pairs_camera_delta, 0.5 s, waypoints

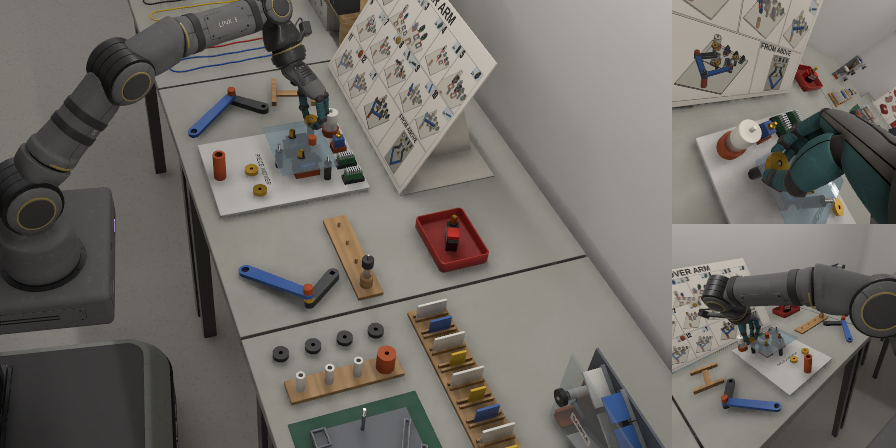R -45 -200 1713, -3 71 71, 66 55 -51, 18, tips 13 23 104, 18 52 106, 4 54 105. Camera 1134, 4 -71 -71

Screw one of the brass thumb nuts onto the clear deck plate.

position x=+0 y=-1 z=-1 rotation rx=+0.0 ry=-0.1 rz=+0.0 grip=+6 thumb thumb_x=+0 thumb_y=-3 thumb_z=+0 index index_x=+0 index_y=+4 index_z=+0 middle middle_x=+0 middle_y=+3 middle_z=+1
